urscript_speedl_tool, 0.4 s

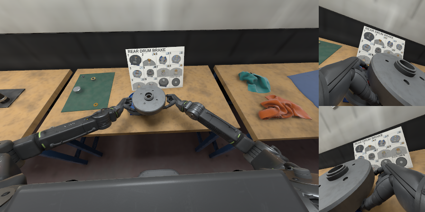R 27 509 390, -86 50 9, 6 -7 100, 50, tips 12 -3 104, 13 83 106, 5 37 63, -8 34 55, -18 32 50. L -138 504 369, 82 51 28, 31 2 -95, 50, tips 3 1 104, 9 -85 104, 5 -37 56, -8 -35 50, -18 -34 46. Base. Head -3 54. Camera 642, 0 82 58, 100 0 0

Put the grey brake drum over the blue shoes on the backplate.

speedl(in_tool([0.039, 0.075, 0.087, 0.06, 0.00, -0.03]), a=5) # right
rq_move(107) # right
set_thumb([0.000, 0.000, 0.000]) # right
set_index([-0.003, 0.000, -0.002]) # right
set_middle([0.000, 0.000, 0.000]) # right
set_ring([0.000, 0.000, 0.000]) # right
set_little([0.000, 0.000, 0.000]) # right
speedl(in_tool([-0.037, -0.092, -0.053, 0.06, 0.00, -0.03]), a=5) # left
rq_move(106) # left
set_thumb([0.000, 0.000, 0.000]) # left
set_index([0.001, -0.003, -0.001]) # left
set_middle([0.000, 0.000, 0.005]) # left
set_ring([0.000, 0.002, 0.003]) # left
set_little([0.000, 0.003, 0.006]) # left
set_base([0.000, 0.000, 0.000])
set_head([0.00, 0.00])
